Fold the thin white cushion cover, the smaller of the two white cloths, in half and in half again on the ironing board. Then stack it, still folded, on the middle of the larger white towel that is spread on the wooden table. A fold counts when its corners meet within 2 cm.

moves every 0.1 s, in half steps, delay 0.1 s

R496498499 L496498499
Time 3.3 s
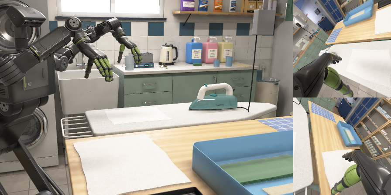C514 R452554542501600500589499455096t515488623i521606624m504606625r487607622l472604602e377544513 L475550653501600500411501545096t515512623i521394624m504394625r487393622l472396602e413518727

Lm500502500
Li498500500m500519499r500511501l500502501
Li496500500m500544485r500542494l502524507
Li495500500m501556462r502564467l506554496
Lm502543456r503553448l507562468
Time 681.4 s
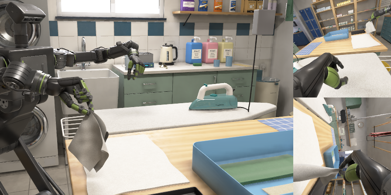C514 R459564457566566463569468565000t511541623i517553625m507545563r490543556l478542551e352558497 L481571644476589461436515575017t515476624i515431625m506457574r490460566l479461560e424552730

hold
hold
hold
hold
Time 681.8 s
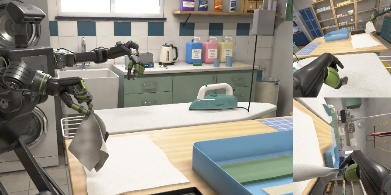C514 R459564457566566463569468565000t511541623i517553625m507545563r490543556l478542551e352558497 L481571644476589461436515575017t515476624i515431625m506457574r490460566l479461560e424552730

hold
hold
hold
hold
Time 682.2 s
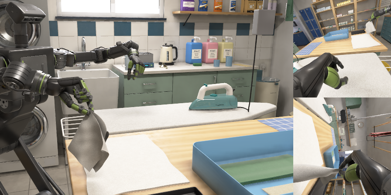C514 R459564457566566463569468565000t511541623i517553625m507545563r490543556l478542551e352558497 L481571644476589461436515575017t515476624i515431625m506457574r490460566l479461560e424552730

hold
hold
hold
hold
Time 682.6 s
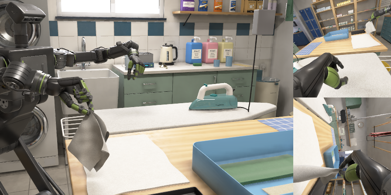C514 R459564457566566463569468565000t511541623i517553625m507545563r490543556l478542551e352558497 L481571644476589461436515575017t515476624i515431625m506457574r490460566l479461560e424552730

hold
hold
hold
hold
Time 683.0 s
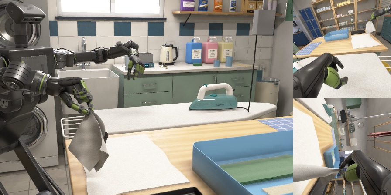C514 R459564457566566463569468565000t511541623i517553625m507545563r490543556l478542551e352558497 L481571644476589461436515575017t515476624i515431625m506457574r490460566l479461560e424552730

hold
hold
hold
hold
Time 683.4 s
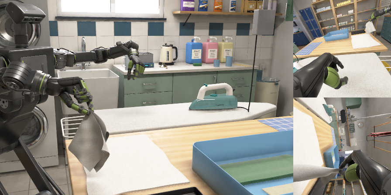C514 R459564457566566463569468565000t511541623i517553625m507545563r490543556l478542551e352558497 L481571644476589461436515575017t515476624i515431625m506457574r490460566l479461560e424552730

hold
hold
hold
hold
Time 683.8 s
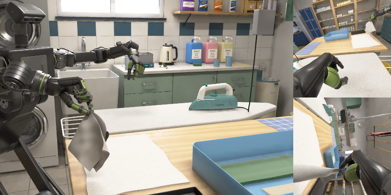C514 R459564457566566463569468565000t511541623i517553625m507545563r490543556l478542551e352558497 L481571644476589461436515575017t515476624i515431625m506457574r490460566l479461560e424552730

hold
hold
hold
hold
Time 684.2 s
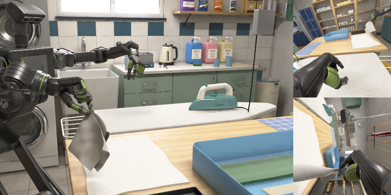C514 R459564457566566463569468565000t511541623i517553625m507545563r490543556l478542551e352558497 L481571644476589461436515575017t515476624i515431625m506457574r490460566l479461560e424552730

hold
hold
hold
hold
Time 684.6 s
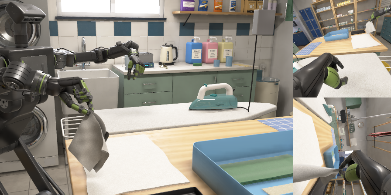C514 R459564457566566463569468565000t511541623i517553625m507545563r490543556l478542551e352558497 L481571644476589461436515575017t515476624i515431625m506457574r490460566l479461560e424552730

hold
hold
hold
hold
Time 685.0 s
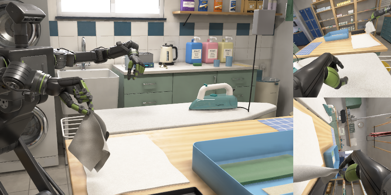C514 R459564457566566463569468565000t511541623i517553625m507545563r490543556l478542551e352558497 L481571644476589461436515575017t515476624i515431625m506457574r490460566l479461560e424552730

R503510507500506500500
R507524516500510500500
R508530520498512500500
R511528518498512502500
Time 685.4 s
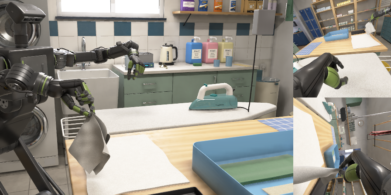C514 R460567459564566461571468562000t511541623i517553625m507545563r490543556l478542551e350560497 L481571644476589461436515575017t515476624i515431625m506457574r490460566l479461560e424552730

R514528521497508504500
R519526526497506504500
R525522531495504505500
R530520534495502507500
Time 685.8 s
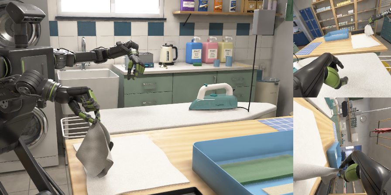C514 R463573463560566455576470558000t511541623i517553625m507545563r490543556l478542551e349562497 L481571644476589462436515575017t515476624i515431625m506457574r490460566l479461560e424552730

R532522537494502509500
R530526536492500509500
R518516524495500505500
hold
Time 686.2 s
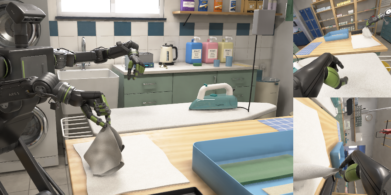C514 R470579470555568451578478558000t511541623i517553625m507545563r490543556l478542551e354562499 L481571644476589461436515575017t515476624i515431625m506457574r490460566l479461560e424552730

hold
hold
hold
hold
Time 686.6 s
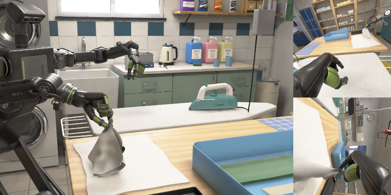C514 R471580471555568451579479558000t511541623i517553625m507545563r490543556l478542551e355562499 L481571644476589461436515575017t515476624i515431625m506457574r490460566l479461560e424552730

hold
hold
hold
hold
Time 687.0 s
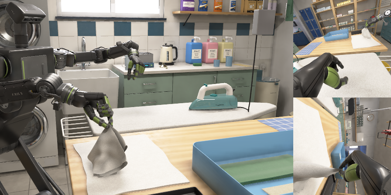C514 R471580471555568451579479558000t511541623i517553625m507545563r490543556l478542551e355562499 L481571644476589461436515575017t515476624i515431625m506457574r490460566l479461560e424552730

hold
hold
hold
hold
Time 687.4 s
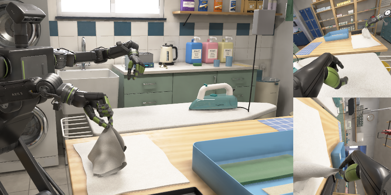C514 R471580471555568451579479558000t511541623i517553625m507545563r490543556l478542551e355562499 L481571644476589461436515575017t515476624i515431625m506457574r490460566l479461560e424552730

hold
hold
hold
hold
